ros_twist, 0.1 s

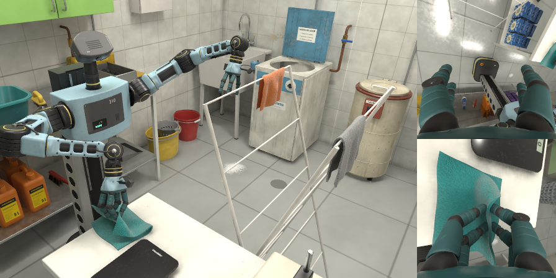R 518 -281 922, 32 -34 -88, 5 -93 38, 0, tips 18 -6 131, 19 10 132, -19 12 130, -19 -1 129. L 468 450 1155, 3 -33 -94, 22 -92 33, 112, tips 19 66 131, 19 -66 131, -19 -66 131, -19 66 131. Camera 1311 -775 1701, -54 69 -48, 78 62 2

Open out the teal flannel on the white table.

right_twist: {linear: {x: 0.003, y: 0.048, z: 0.050}, angular: {x: -0.33, y: -0.27, z: -0.09}}
right_gripper: {position: 0.000}
right_thumb: {thumb_x: 0.000, thumb_y: 0.000, thumb_z: 0.000}
right_index: {index_x: 0.000, index_y: 0.000, index_z: 0.000}
right_middle: {middle_x: 0.000, middle_y: 0.000, middle_z: 0.000}
right_ring: {ring_x: 0.000, ring_y: 0.000, ring_z: 0.000}
left_twist: {linear: {x: 0.000, y: 0.000, z: 0.000}, angular: {x: 0.00, y: 0.00, z: 0.00}}
left_gripper: {position: 0.112}
left_thumb: {thumb_x: 0.000, thumb_y: 0.000, thumb_z: 0.000}
left_index: {index_x: 0.000, index_y: 0.000, index_z: 0.000}
left_middle: {middle_x: 0.000, middle_y: 0.000, middle_z: 0.000}
left_ring: {ring_x: 0.000, ring_y: 0.000, ring_z: 0.000}
